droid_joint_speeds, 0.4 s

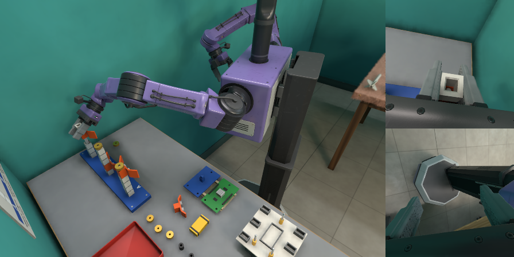R joints 151 59 36 136 -9 -108 10, 255 -222 192, -49 -1 -87, -86 16 48, 94. L joints 116 29 36 73 -79 -99 -32, 649 439 168, 22 81 -54, 97 -26 0, 28. Torso joints 714. Base. Camera -142 796 758, 40 -65 -64, -87 -49 -6

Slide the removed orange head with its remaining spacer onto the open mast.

[0.00, 0.01, 0.00, 0.00, 0.00, 0.00, 0.00, 0.00, -0.11, -0.03, -0.04, -0.03, -0.06, 0.09, 0.06, 1.00, 0.001, 0.000, 0.000, 0.000]
